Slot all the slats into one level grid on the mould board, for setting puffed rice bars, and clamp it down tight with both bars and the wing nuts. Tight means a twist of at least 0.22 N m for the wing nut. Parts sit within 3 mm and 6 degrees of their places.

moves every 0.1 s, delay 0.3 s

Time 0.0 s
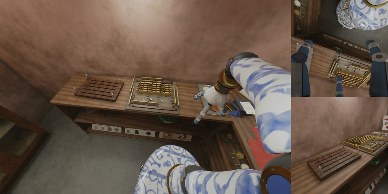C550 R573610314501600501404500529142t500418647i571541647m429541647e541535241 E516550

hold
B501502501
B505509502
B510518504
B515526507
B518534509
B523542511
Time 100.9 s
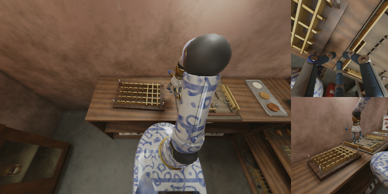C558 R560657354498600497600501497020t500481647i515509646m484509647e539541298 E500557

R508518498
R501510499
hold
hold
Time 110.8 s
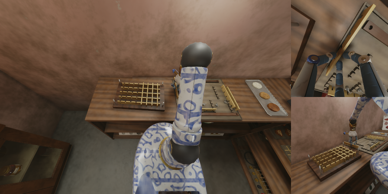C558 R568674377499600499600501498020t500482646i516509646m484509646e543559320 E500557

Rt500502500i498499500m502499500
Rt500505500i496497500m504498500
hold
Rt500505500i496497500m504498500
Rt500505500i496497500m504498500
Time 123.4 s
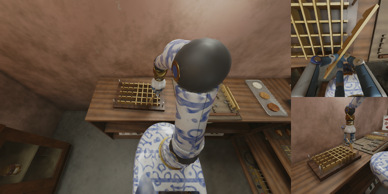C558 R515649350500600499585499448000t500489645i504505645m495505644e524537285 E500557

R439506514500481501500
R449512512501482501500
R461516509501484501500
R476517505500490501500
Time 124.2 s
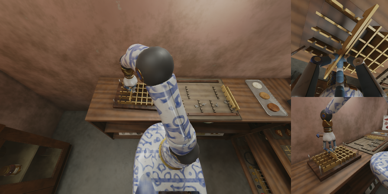C558 R477657359500600499600499491000t500489645i504505645m495505644e506549298 E500557

hold
R500506500503499501500
R500513499505497500500
R500513498
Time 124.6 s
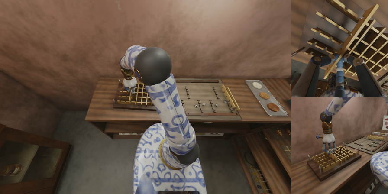C558 R477658359500600499600500491000t500489645i504505645m495505644e506549298 E500557

R499510499
R499508500
R500508500t500530478
R500508500
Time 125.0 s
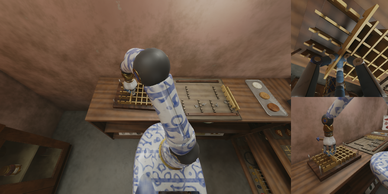C558 R477663359500600504600500494000t500489645i504505645m495505644e505550298 E500557

R500507500
R500506500
R500505500
R500505500
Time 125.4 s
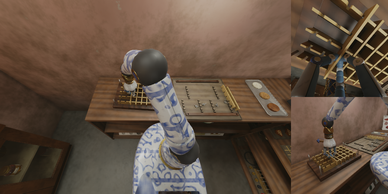C558 R476666359500600504600500493000t500489645i504505645m495505644e504551300 E500557

R500504500
hold
hold
hold
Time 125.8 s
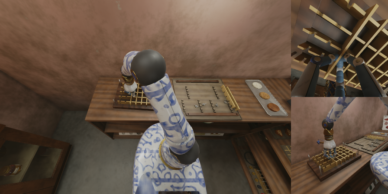C558 R476668359500600504600500493000t500489645i504505645m495505644e503552301 E500557

hold
Rt500517491i480487484m520488485
Rt500501500i499500500m501500500
R501499500t500499500i501500500m499500500
Rt500499499i501501499m499501499
R500498500t500499499i501500499m499500499
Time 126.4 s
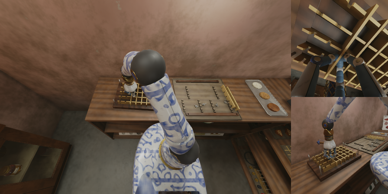C558 R476668359500600504600500494001t500489645i504505646m494505645e503552301 E500557

R500496500t500499499i501501499m498501499
R500490500t500495500i507503500m494502501
R501483500t500493500i508503500m494502501
R506474501t500495501m494502502
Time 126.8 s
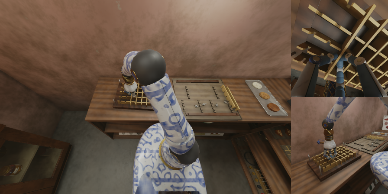C558 R476668359500600504600500494007t500486646i507507646m492506645e503552300 E500557

R515470502t500500501i504501501
R534477504i502500501
R551488506
R561495508499499500500i501500500m499500500
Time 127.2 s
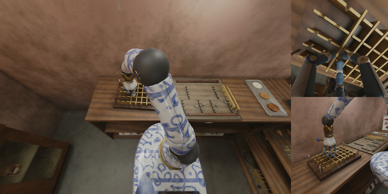C558 R478659359500600504600500494020t500480646i514509646m486508646e507547296 E500557

R564498508
R565500507499499500500
R567500507
R566500508499499499500
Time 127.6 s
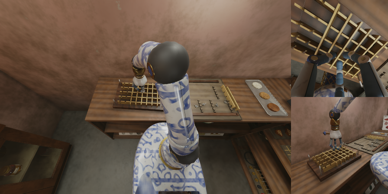C558 R499655361499600503600501494020t500482647i516509647m485509646e518543296 E500557

R565500508
R566500509
R565499509500499500500
R565499509
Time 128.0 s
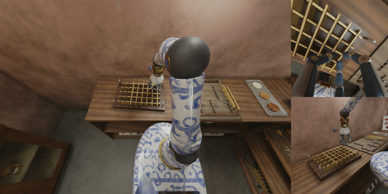C558 R528655364499600502600501496020t500482647i516509646m485509646e528542298 E500557

R564499508500499499500
R565500508499499499500
R565500508
R566500509
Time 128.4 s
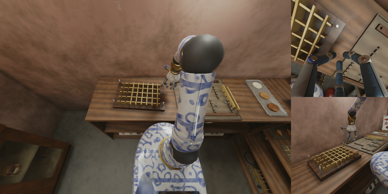C558 R555654368499600502600501497020t500482647i516509646m485509646e538544303 E500557

R567500508500499499500
R565500508
R566499508
R567499508500499500500
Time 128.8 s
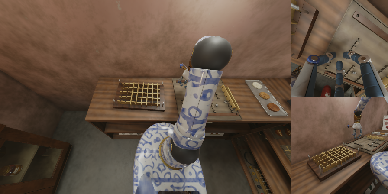C558 R582654371499600501600501498020t500482647i516509646m485509646e550550310 E500557

R567500507
R564501507
R561501507500499499500
R553501507
